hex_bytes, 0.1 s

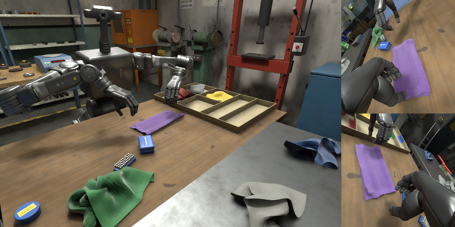R -200 363 808, 11 99 1, 99 -11 5, 40, tips 15 20 124, 21 74 126, 4 75 126, -13 75 122, -28 77 109. L -2 388 1000, -2 100 -4, 48 5 88, 36, tips 14 -21 124, 21 -72 125, 4 -72 125, -12 -73 122, -27 -74 109. Base. Camera 1272, -1 42 91, 100 2 0

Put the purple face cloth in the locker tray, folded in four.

79F7E97D07F780F7BC95A8008008008008008008008008008008008008008008007E77EA81D7EF7FB8A7A00800800800800800800800800800800800800800800800800800800
